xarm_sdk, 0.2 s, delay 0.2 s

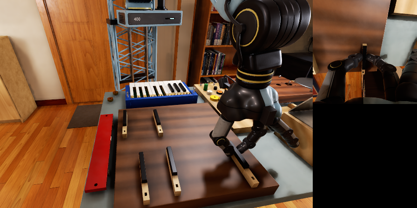R 948 -77 38, 2 10 -100, 26 96 10, 7, tips 0 -18 176, 30 124 158, 0 13 178, -30 124 157. Camera 1136 -387 337, -78 37 -51, 42 91 1
arm.set_servo_cartesian([948.4, -76.6, 38.0, 174.4, -0.3, 164.8])
arm.set_gripper_position(41)
arm.move_thumb(0.0, -18.0, 175.8)
arm.move_index(30.3, 123.9, 157.8)
arm.move_middle(0.0, 12.7, 177.9)
arm.move_ring(-30.3, 124.2, 157.1)

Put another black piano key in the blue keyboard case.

arm.set_servo_cartesian([914.6, -76.1, 82.4, 174.4, -0.3, 164.8])
arm.set_gripper_position(0)
arm.move_thumb(0.0, -7.1, 170.8)
arm.move_index(30.3, 111.9, 167.0)
arm.move_middle(0.0, -3.2, 171.1)
arm.move_ring(-30.3, 111.7, 167.0)
